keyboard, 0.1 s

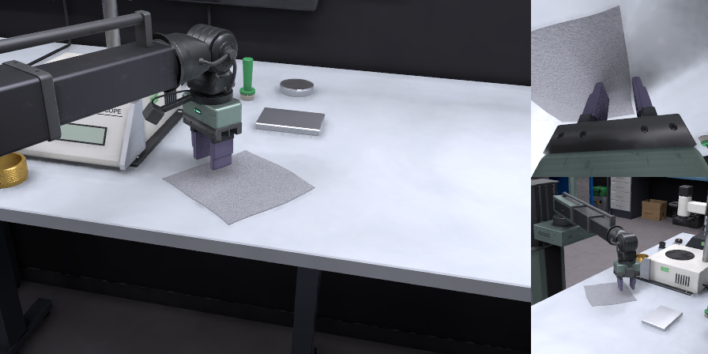R -78 420 848, 0 100 0, -65 0 76, 39. Camera 1390, 1 48 88, 100 -3 0

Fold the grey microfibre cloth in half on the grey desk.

-
